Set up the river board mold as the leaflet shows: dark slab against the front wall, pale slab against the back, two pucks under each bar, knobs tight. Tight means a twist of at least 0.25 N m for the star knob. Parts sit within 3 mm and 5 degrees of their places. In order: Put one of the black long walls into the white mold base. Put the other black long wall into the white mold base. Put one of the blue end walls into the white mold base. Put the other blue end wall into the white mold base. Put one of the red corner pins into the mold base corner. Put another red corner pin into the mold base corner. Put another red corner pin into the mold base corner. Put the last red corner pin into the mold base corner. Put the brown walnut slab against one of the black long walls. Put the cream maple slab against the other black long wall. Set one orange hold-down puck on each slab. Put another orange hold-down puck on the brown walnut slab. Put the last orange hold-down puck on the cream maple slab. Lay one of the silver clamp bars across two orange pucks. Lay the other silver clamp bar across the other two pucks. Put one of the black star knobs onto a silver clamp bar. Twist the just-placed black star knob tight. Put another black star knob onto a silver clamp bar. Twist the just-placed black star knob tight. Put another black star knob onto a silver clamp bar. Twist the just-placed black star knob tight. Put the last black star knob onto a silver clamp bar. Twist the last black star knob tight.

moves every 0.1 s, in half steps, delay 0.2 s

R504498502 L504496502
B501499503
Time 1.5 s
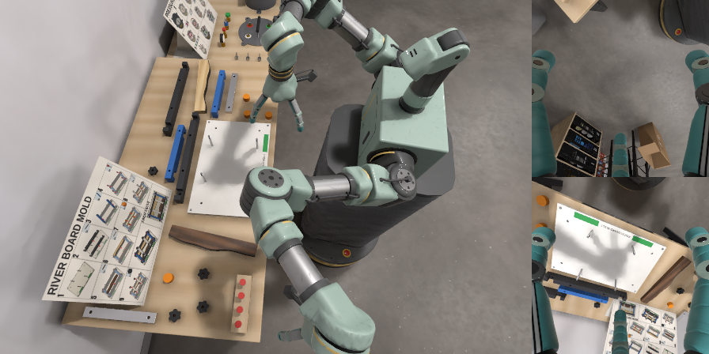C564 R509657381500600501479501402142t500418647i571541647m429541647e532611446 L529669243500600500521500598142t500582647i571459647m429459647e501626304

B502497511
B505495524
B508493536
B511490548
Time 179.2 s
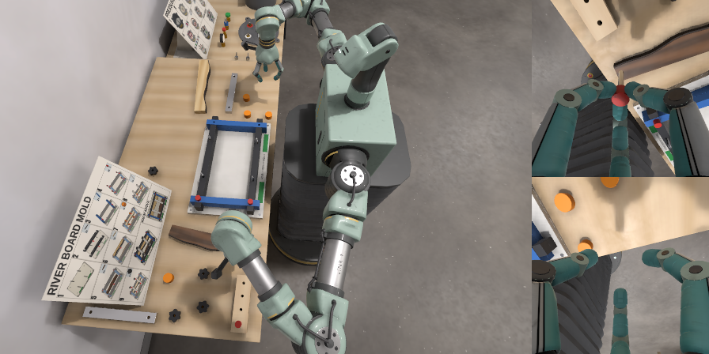C564 R499706471499600499576501565056t500464646i531518647m469518646e545664522 L482701290500600499400500506013t500514645i512493646m487492646e525657237

L509484632e367494581
L513494634
L515500637
L517504638
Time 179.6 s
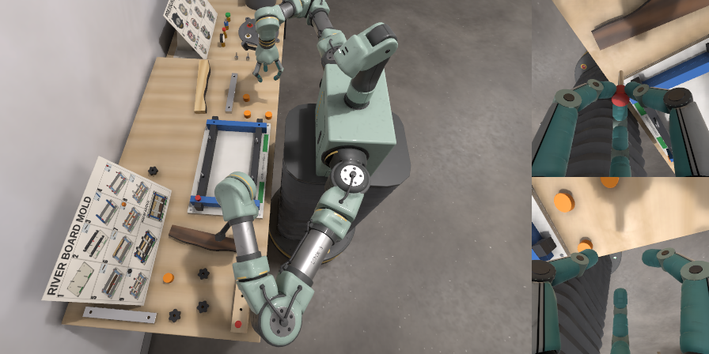C564 R499706471499600499576501565056t500464646i531518647m469518646e545664522 L483698312500600499400500507013t500514645i512493646m487492646e503656247

L515506637
L513504634
L513502629
L514500627
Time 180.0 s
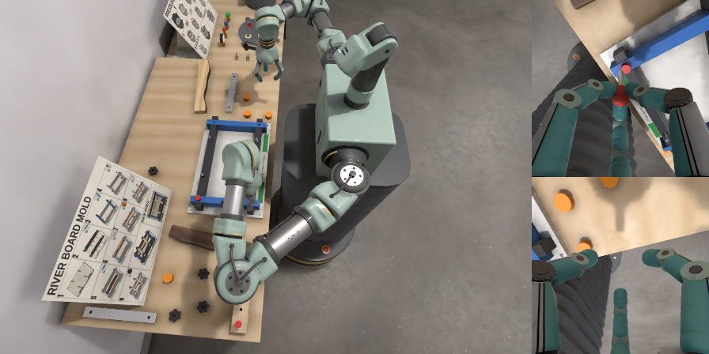C564 R499706471499600499576501565056t500464646i531518647m469518646e545664522 L485699335500600499400500507013t500514645i512493646m487492646e482657268

L514500627
L515498630
L516498628
L517496627
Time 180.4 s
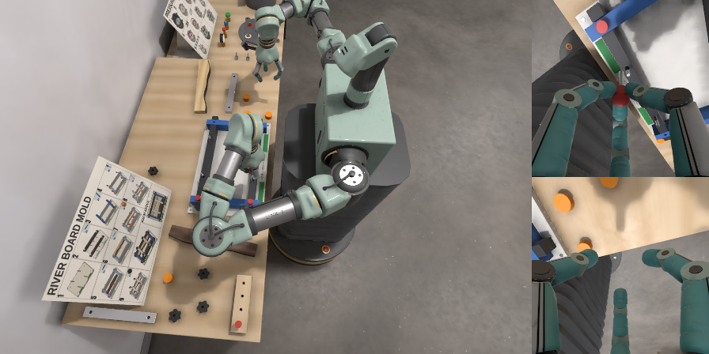C564 R499706471499600499576501565056t500464646i531518647m469518646e545664522 L487699357500600499400500506013t500514645i512493646m487492646e468658292

L518498627t500474483i465518468m535522467
L517498629
L514500632
L511498633
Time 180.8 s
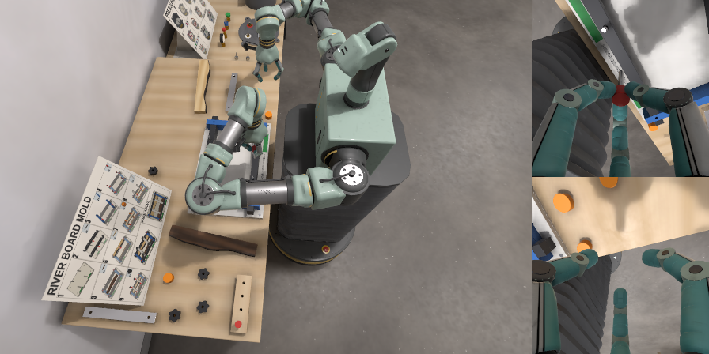C564 R499706471499600499576501565056t500464646i531518647m469518646e545664522 L489699376500600499400500506013t500514645i511493646m487492646e463657316

L511496633
L512494631e523496623
L512498626
L512506610
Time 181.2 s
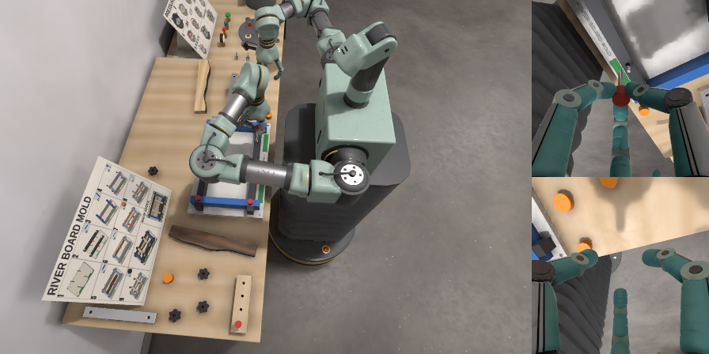C564 R499706471499600499576501565056t500464646i531518647m469518646e545664522 L491699401500600499400500506012t500514645i511493645m487493646e464655339

L508518588
L506530557
L502544530
L501548512
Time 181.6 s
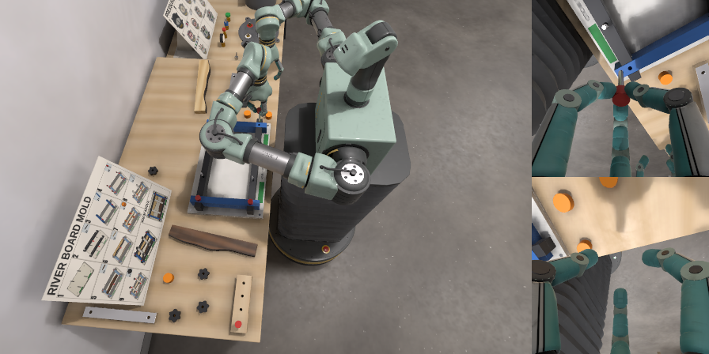C564 R499706471499600499576501565056t500464646i531518647m469518646e545663522 L492700421500600499400500506012t500514645i511493645m486493646e468655356

L501548503
L500538500
L500528500i466518469m537521466
L500516500
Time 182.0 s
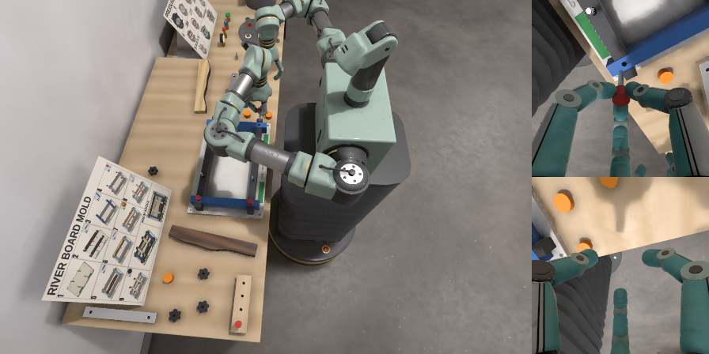C564 R499706471499600499576501565056t500464646i531518647m469518646e545663522 L492708425500600500400500506012t500514645i511493645m486493646e470660360

hold
hold
hold
hold
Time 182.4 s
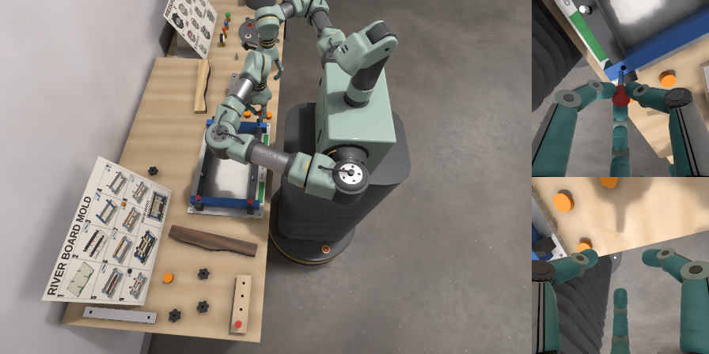C564 R499706471499600499576501565056t500464646i531518647m469518646e545663522 L492712425500600500400500506012t500514645i511493645m487493646e470663360

hold
L502496496
L503496495
hold
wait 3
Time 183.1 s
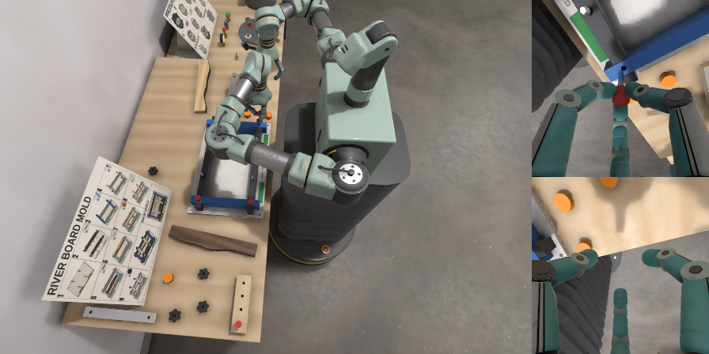C564 R499706471499600499576501565056t500464646i531518647m469518646e545663522 L492712425500600500400500506012t500514645i511493645m487493646e469663359

L499500497
L497502496
L495506497503500499500
L495508497504500497500
L494506499
hold
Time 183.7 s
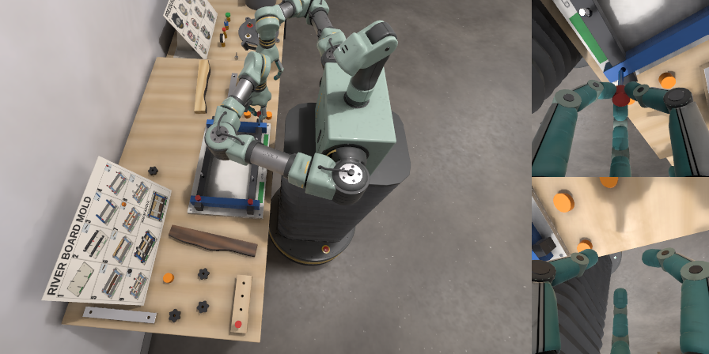C564 R499706471499600499576501565056t500464646i531518647m469518646e545663522 L492712425500600500400500506012t500514645i511493645m487493646e469663359

L498500499
Lt499475484
hold
hold
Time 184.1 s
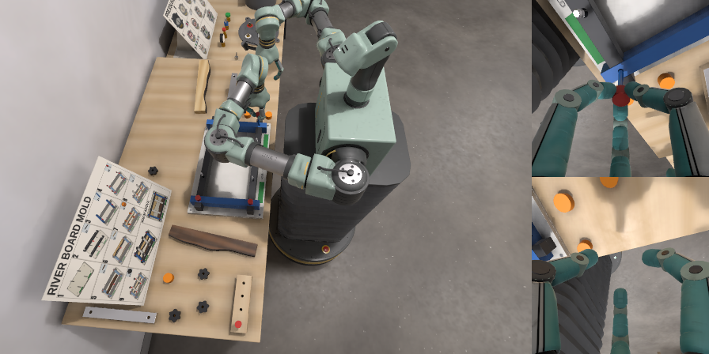C564 R499706471499600499576501565056t500464646i531518647m469518646e545663522 L490714425501600501400501506012t500514645i511493645m487493646e469665358

hold
L502500496
L502502496502500501500
L503504499
L503506499
L503508499
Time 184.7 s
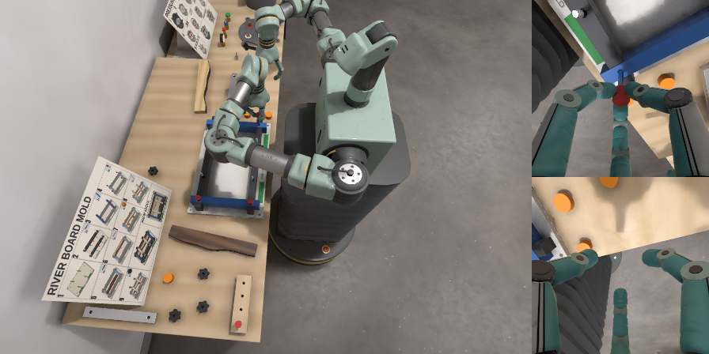C564 R499706471499600499576501565056t500464646i531518647m469518646e545663522 L490714425501600501400501506012t500514645i511493645m487493646e469665358

L501512498
L501512498
L501512498
L501510498
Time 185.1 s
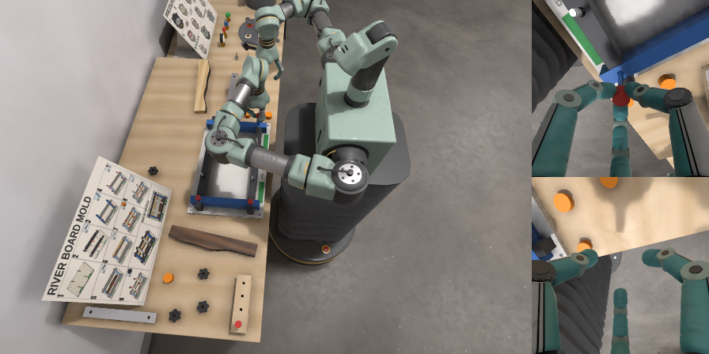C564 R499706471499600499576501565056t500464646i531518647m469518646e545663522 L490716425501600502400501506012t500514645i511493645m487493646e469666358

L501510498
L501512498
L502512496
L502512496
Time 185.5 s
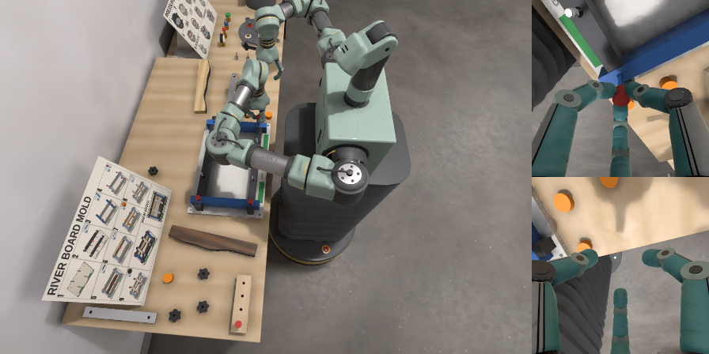C564 R499706471499600499576501565056t500464646i531518647m469518646e545663522 L490719425501600502400501506012t500514645i511493645m487493646e469668358

L503512495
L502512496
L500512496
L499512497
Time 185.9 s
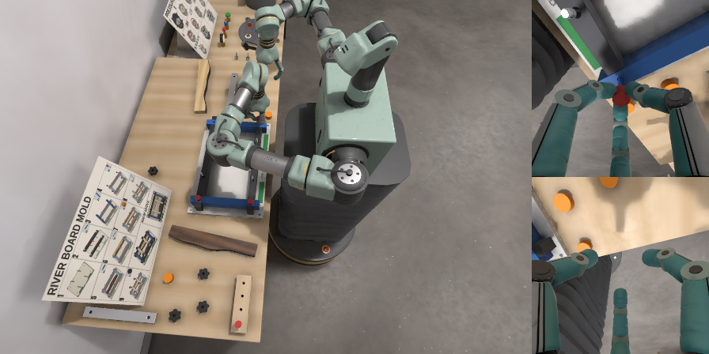C564 R499706471499600499576501565056t500464646i531518647m469518646e545663522 L490721425501600502400501506012t500514645i511493645m487493646e469670357

L499512497
L501512498
L501512498t499475484i466518470m537521465
L501510498t499475484
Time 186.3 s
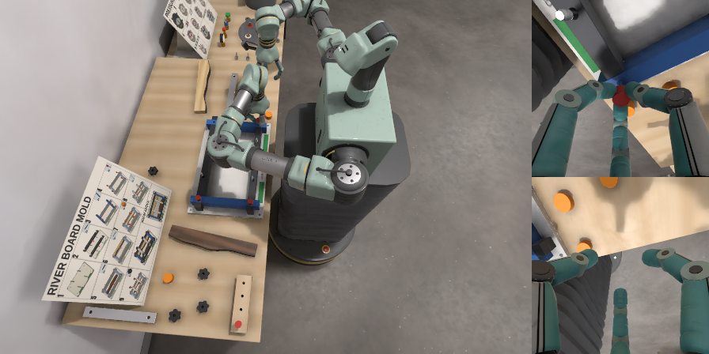C564 R499706471499600499576501565056t500464646i531518647m469518646e545663522 L490723425501600502400501507012t500514645i511493645m487493646e469671357

L501510498t499475484
L501512498t499475484
L501512498t499475484
L501512498t499475484
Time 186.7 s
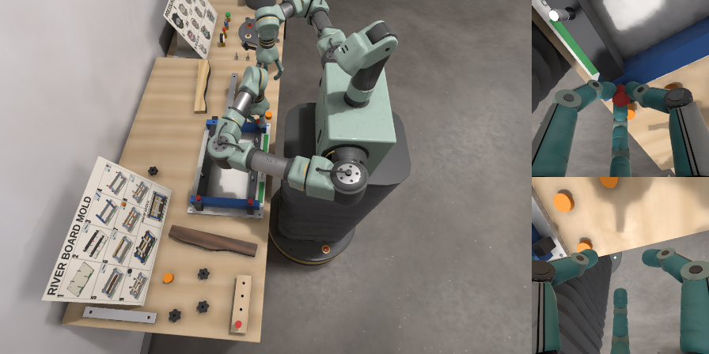C564 R499706471499600499576501565056t500464646i531518647m469518646e545663522 L490725425501600502400501506012t500514645i511493645m487492646e469673357

L501512498t499475484
L502510496t499475484
L502508496t499475484
Lt499475484
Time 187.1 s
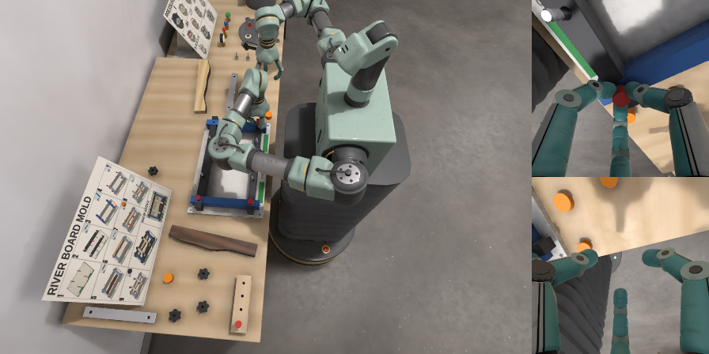C564 R499706471499600499576501565056t500464646i531518647m469518646e545663522 L490728425501600502400501506012t500514645i511493645m487492646e470674357

Lt499475484
Lt499475484i467518471
Lt499475484
Lt499475484
Lt499475484
L502502496500500500500t499487493i481510488m522512486
Lt500501500i499500500m501500500
L501500498t500501500i501499500m499499500
L501498498t500502500i502499500m498499500
Lt500503500i503498500m498499500
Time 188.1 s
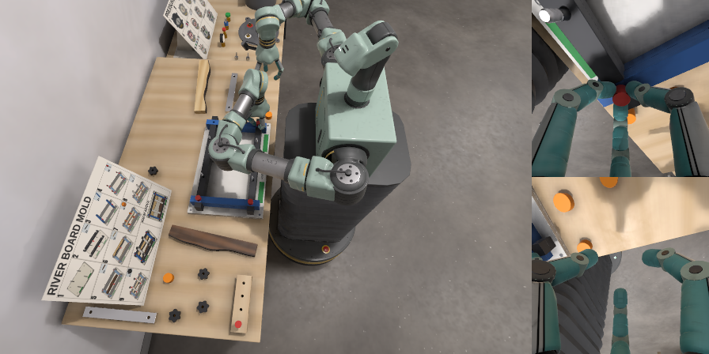C564 R499706471499600499576501565056t500464646i531518647m469518646e545663522 L490728425501600502400501506014t500515645i512493646m486492646e470675356

Lt500506500i507497500m495497500
Lt500506501i508496501m494497500
Lt500506501i508496501m494497500
Lt500506501i507497501m498499500
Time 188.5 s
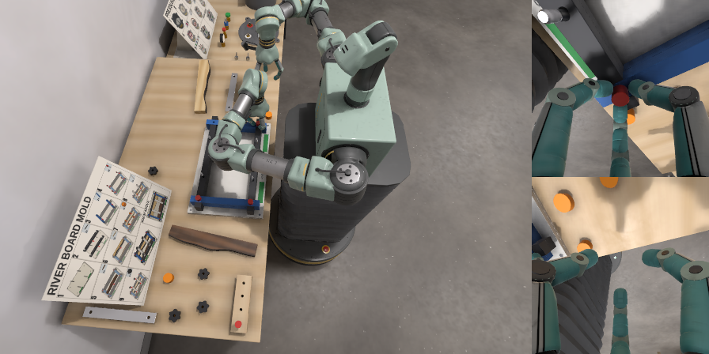C564 R499706471499600499576501565056t500464646i531518647m469518646e545663522 L490728425501600502400501506024t500520645i516490645m482490646e470675357

Lt500505501i506498501
Re496514500 Lt500504501
L502492496i503499501
L502484496t500502501i501499502
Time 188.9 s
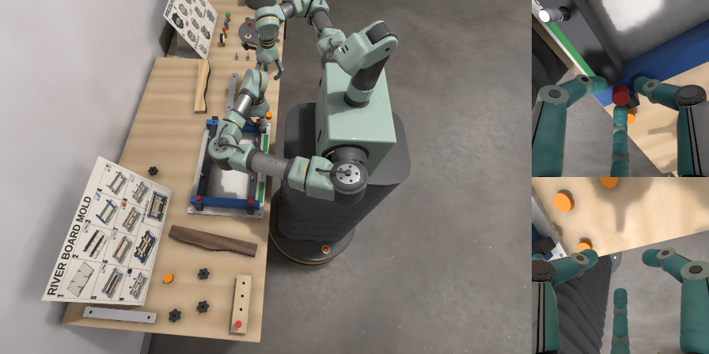C564 R499706471499600499576501565056t500464646i531518647m469518646e545663522 L490728425501600502400501506034t500525646i522487646m479488646e470675357

L500468496t500501501
L498454495t500498500i498501500
L500440491t500496499i497502499
L500430487i497501499
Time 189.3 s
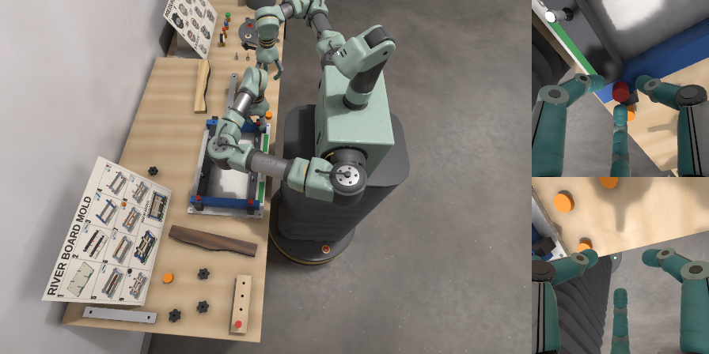C564 R499706471499600499576501565056t500464646i531518647m469518646e544665522 L490726425501600502400501506038t500528647i525486648m479488646e469674357

L499430472t500498500
L500438453
L497458419
L496476392
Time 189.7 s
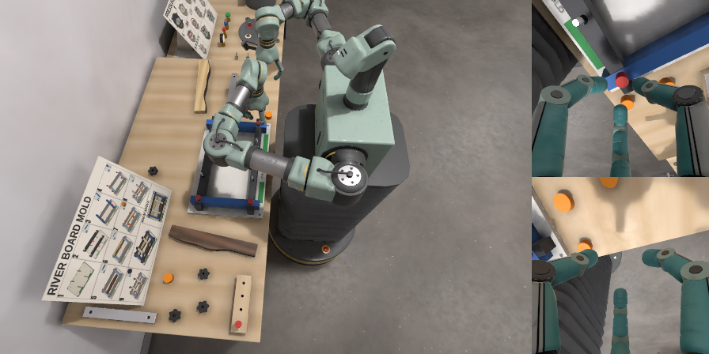C564 R499706471499600499576501565056t500464646i531518647m469518646e544665522 L490716423501600502400501506033t500524646i522487647m479488646e468667356

L493494372
L493500367e481514381
Re500500500 L494502366498500499500
L495500368
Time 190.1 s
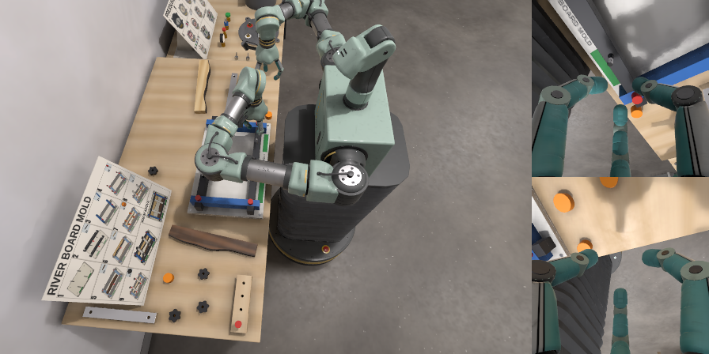C564 R499706471499600499576501565056t500464646i531518647m469518646e544665522 L489711408501600503400501506033t500524647i521487647m479488646e464664342

L495502368
L494498370
L493496367
L495500364
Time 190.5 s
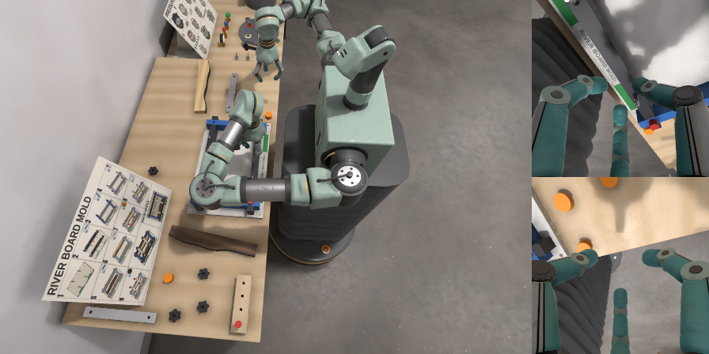C564 R499706471499600499576501565056t500464646i531518647m469518646e544665522 L487712384501600502400501506033t500524647i521487647m479488646e462667321

L496502362497500501500
L496504362
L494502366
L493502367
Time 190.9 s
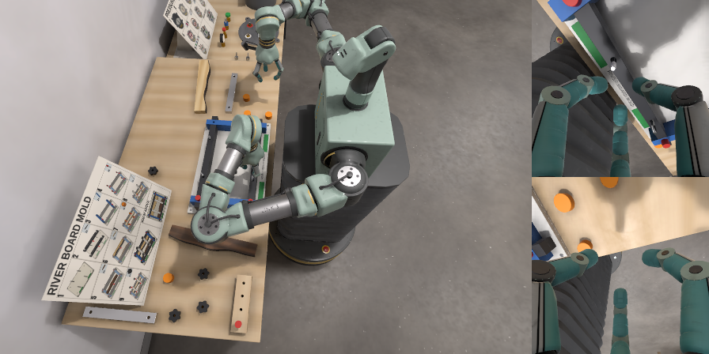C564 R499706471499600499576501565056t500464646i531518647m469518646e545665522 L486712362501600502400501506033t500524647i521487647m479488646e466666297

L493500367
L494500363
L496498362
L498498363
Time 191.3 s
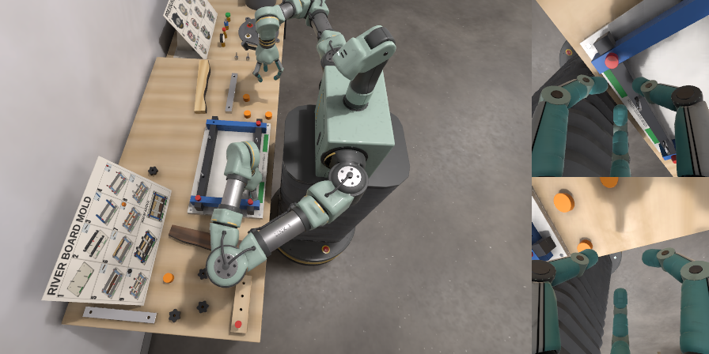C564 R499706471499600499576501565056t500464646i531518647m469518646e545665522 L484713342501600502400501506033t500524647i521487647m479488646e478665273

L496498367
L493500367
L492502366
L496504367497500501500
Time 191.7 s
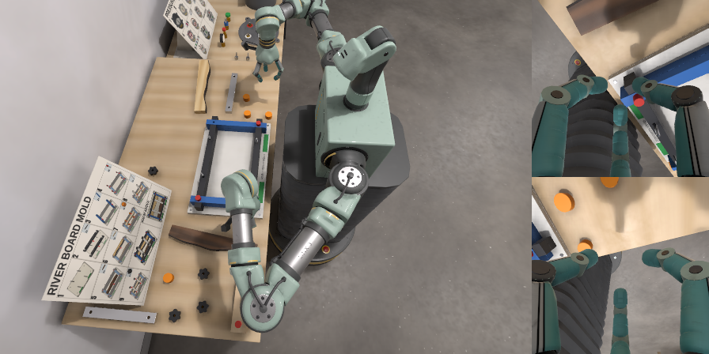C564 R499706471499600499576501565056t500464646i531518647m469518646e545665522 L483713317501600502400501506033t500524647i521487647m479488646e498663251

L497504369
L498500372
L493498372
L492496371
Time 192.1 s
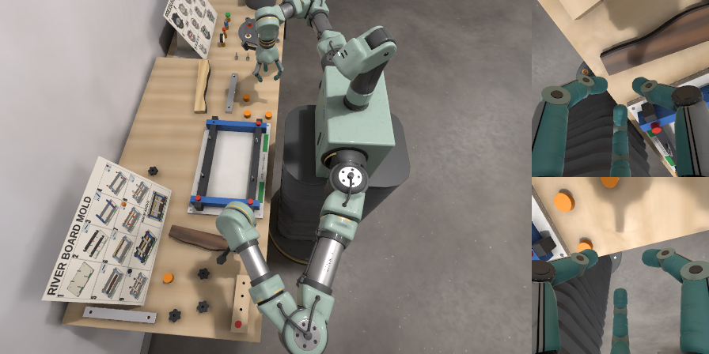C564 R499706471499600499576501565056t500464646i531518647m469518646e545665522 L482714295501600501400501506033t500524647i521487647m479488646e520661239

L492496366
L494496366
L496496367
L494496370
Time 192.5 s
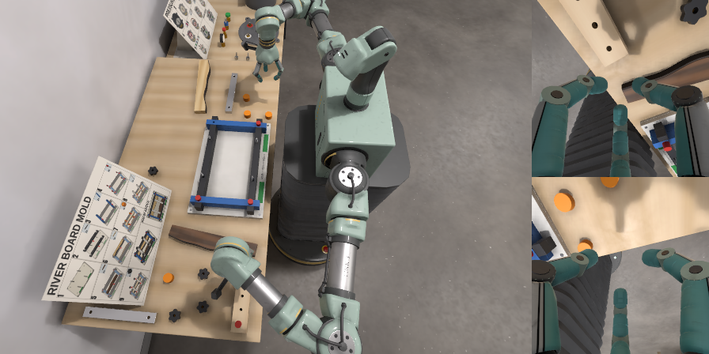C564 R499706471499600499576501565056t500464646i531518647m469518646e545665522 L480713274501600501400501506033t500524647i521487647m479488646e536661234

L494496370497500501500
L494500375
L497516394
L497534419
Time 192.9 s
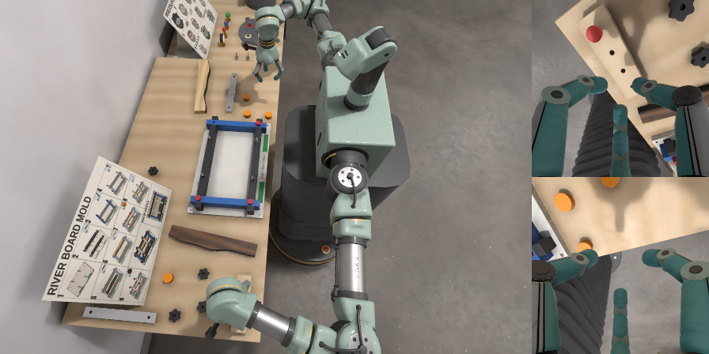C564 R499706471499600499576501565056t500464646i531518647m469518646e545665522 L479713252501600501400501506033t500524647i521487647m479488646e546660233

L500550453
L503558477
L502556492
L501550498499500502500
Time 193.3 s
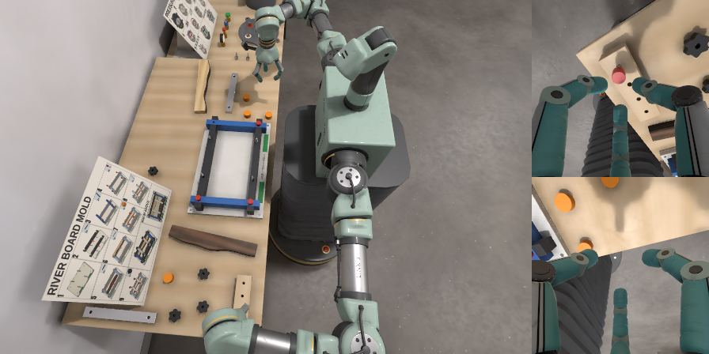C564 R499706470499600499576501565056t500464646i531518647m469518646e544665522 L478719239501600500400501506033t500524647i521487647m479488646e548660232

L500534500
L500522500
L502510501
hold
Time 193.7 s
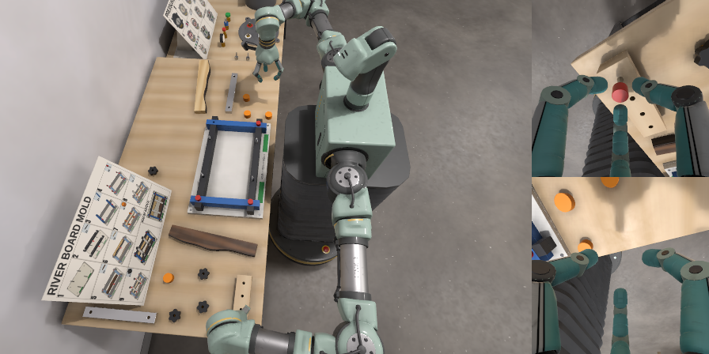C564 R499706471499600499576501565056t500464646i531518647m469518646e544665522 L478727238501600500400501506033t500524647i521487647m479488646e548661232

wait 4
L501496503
L500496504
hold
hold
